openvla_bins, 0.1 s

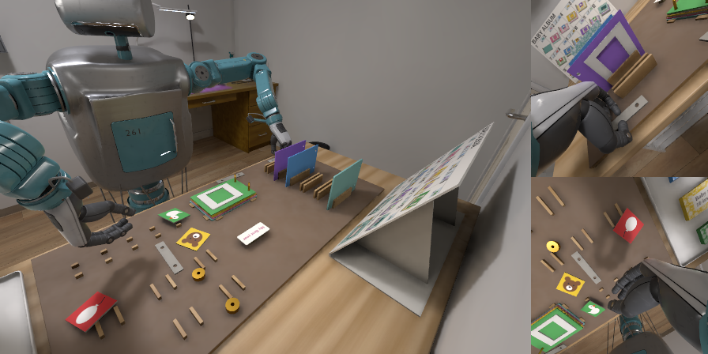R -276 83 476, 40 4 92, -42 90 15, 12, tips 15 33 124, 22 61 125, 4 60 125. L 58 -72 945, -4 86 52, -66 -41 63, 6, tips 18 -31 107, 18 -61 108, 6 -44 67. Base. Camera 1230, 4 -86 -52

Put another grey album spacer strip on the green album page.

128 128 128 128 128 128 31 128 128 128 128 128 128 128 128 128 129 126 126 128 128 128 0 128 128 128 128 128 128 128 128 128 128 128 128
